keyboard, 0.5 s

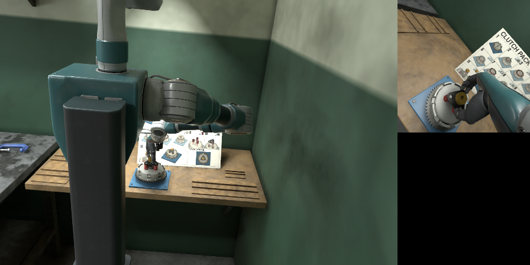R -153 649 1236, 3 100 0, -32 1 95, 44, tips 15 17 125, 24 76 125, 6 76 125, -10 41 61, -22 40 55. Base. Camera 757, 3 38 92, 100 -9 0

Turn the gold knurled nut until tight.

> w1 q36 x1 ring 0 1 3 little 0 -1 1
